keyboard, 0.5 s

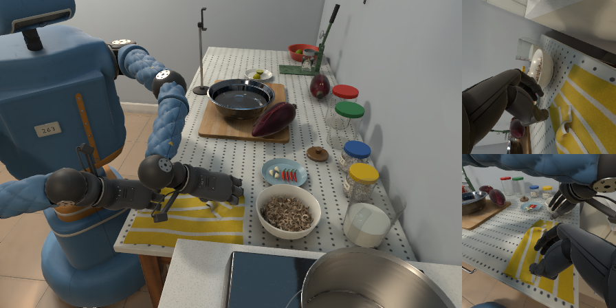R -208 559 548, -3 79 62, 100 5 -2, 30, tips 17 24 124, 26 70 125, 6 70 125, -15 70 121. L -6 560 539, 18 81 56, -98 12 14, 30, tips 17 -24 123, 26 -70 125, 6 -70 124, -15 -70 121. Camera 647, 2 61 79, 100 -3 0

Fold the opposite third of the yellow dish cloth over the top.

R> a5 r8 s27 k19 q1 l1 x1 L> d7 r7 s28 k17 q3 j5
